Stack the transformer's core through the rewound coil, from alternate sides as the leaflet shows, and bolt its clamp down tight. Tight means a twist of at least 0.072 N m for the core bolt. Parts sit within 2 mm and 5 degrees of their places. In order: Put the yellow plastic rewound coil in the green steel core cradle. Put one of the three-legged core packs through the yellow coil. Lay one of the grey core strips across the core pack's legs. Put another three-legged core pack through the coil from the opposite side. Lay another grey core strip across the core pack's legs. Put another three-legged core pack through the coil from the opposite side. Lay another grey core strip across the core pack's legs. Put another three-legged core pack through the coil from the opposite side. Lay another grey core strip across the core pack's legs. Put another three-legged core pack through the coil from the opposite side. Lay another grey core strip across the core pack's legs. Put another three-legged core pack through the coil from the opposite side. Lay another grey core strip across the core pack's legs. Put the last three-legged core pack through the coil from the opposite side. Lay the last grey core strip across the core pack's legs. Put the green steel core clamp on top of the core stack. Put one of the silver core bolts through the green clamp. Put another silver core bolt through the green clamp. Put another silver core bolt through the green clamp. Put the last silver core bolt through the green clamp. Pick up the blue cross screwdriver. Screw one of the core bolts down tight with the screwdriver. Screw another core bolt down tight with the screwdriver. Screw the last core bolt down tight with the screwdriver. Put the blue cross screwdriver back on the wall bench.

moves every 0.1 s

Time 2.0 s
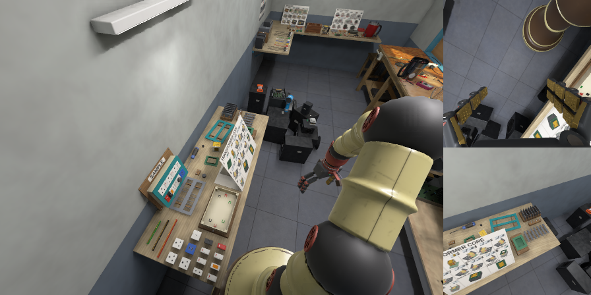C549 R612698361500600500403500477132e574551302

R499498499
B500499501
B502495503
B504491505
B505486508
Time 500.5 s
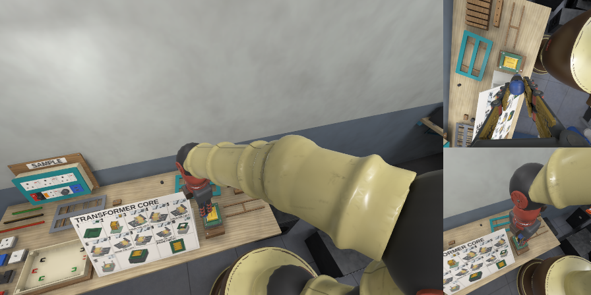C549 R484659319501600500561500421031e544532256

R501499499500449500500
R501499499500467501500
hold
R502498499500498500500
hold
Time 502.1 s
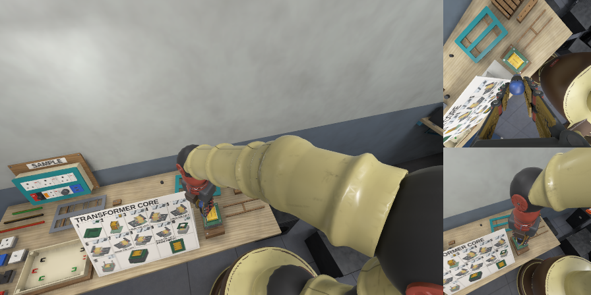C549 R483660320501600500586500449031e543532257

R501503498500542501500
R502503498500553501500
R502503499500555501500
R501503499500555501500
R501503499500555501500
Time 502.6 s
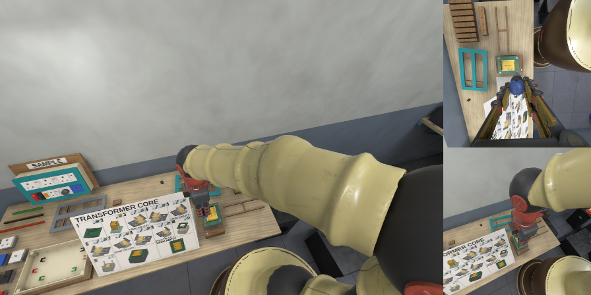C549 R483660320501600500517500401031e542532257

R501503499500555501500
R501502499500555501500
R501503499500555501500
R501503499500555501500
R502503498500555501500
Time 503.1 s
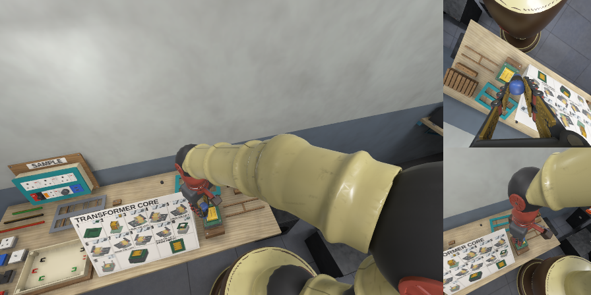C549 R483660320501600500427501431031e542532258

R502502498500555501500
R502502498501556501500
R502502499500556501500
R502502499500555501500
R501502499500555501500
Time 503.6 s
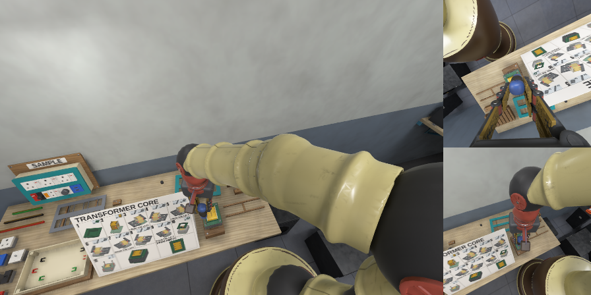C549 R483660320501600499403501522031e542532257

R501502498501555501500
R501502499501555501500
R501502499501555501500
R501502499500556501500
R501502499501556501500
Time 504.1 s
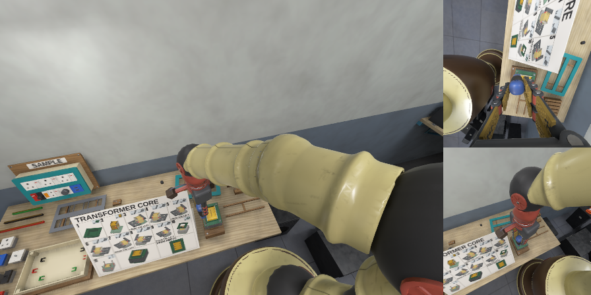C549 R483660320500600499464501593031e542532257

R501502499501555501500
R502502499501555501500
R502502499501552500500
R502502499500533500500
R501502499500513500500
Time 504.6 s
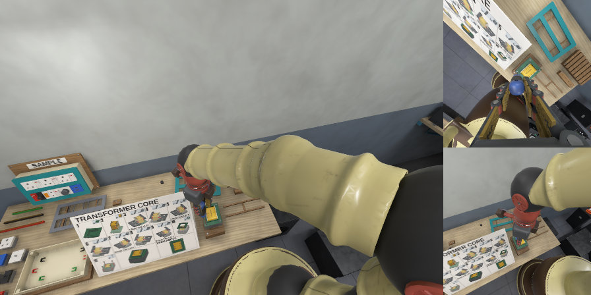C549 R483660320500600500548500588031e543532257

hold
hold
R502497498
R502493498500497500500
R502492499500479500500
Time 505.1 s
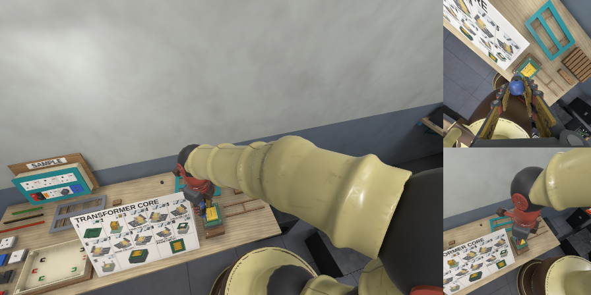C549 R483660319500600500549500587031e543532256

R502495499500458500500
R501498499500447501500
R501499499500446500500
R502498500500446500500
R502498500500446500500
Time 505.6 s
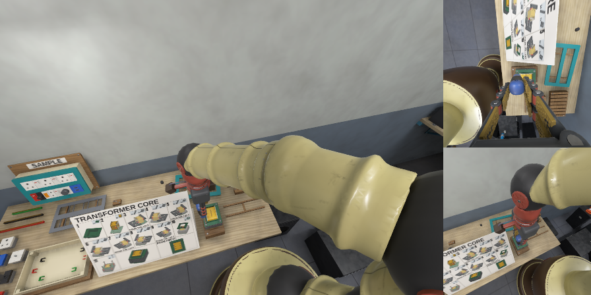C549 R483659319500600500465500594031e544532256

R501498499500446500500
R501498499500446500500
R501498499500445500500
R501498499500445500500
R501499499500446500500
